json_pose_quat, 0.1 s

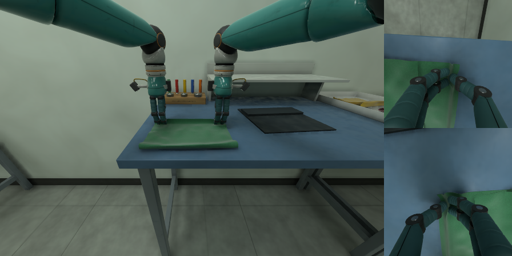R 620 -97 868, -1 0 -100, -100 -1 1, 0, tips 0 -10 147, 12 7 147, -12 7 148. L 616 108 868, -1 0 -100, 100 0 -1, 0, tips 0 11 146, 12 -5 147, -12 -4 148. Base. Head 0 29. Camera 198 0 1061, 88 0 -48, 0 -100 0
{"right": {"position": [0.620, -0.097, 0.868], "rotation": [0.005, 0.710, -0.705, -0.005], "gripper": 0.000, "thumb": [0.000, -0.010, 0.147], "index": [0.012, 0.007, 0.147], "middle": [-0.012, 0.007, 0.148]}, "left": {"position": [0.616, 0.108, 0.868], "rotation": [0.004, -0.706, -0.708, 0.005], "gripper": 0.000, "thumb": [0.000, 0.011, 0.146], "index": [0.012, -0.005, 0.147], "middle": [-0.012, -0.004, 0.148]}, "base": [0.000, 0.000, 0.000], "head": [0.000, 0.498]}

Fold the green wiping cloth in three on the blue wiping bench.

{"right": {"position": [0.620, -0.097, 0.865], "rotation": [0.006, 0.709, -0.705, -0.005], "thumb": [0.000, 0.008, 0.138], "index": [0.012, -0.006, 0.141], "middle": [-0.012, -0.008, 0.141]}, "left": {"position": [0.617, 0.109, 0.867], "rotation": [0.005, -0.705, -0.709, 0.006], "thumb": [0.000, -0.008, 0.137], "index": [0.012, 0.008, 0.140], "middle": [-0.012, 0.011, 0.140]}}
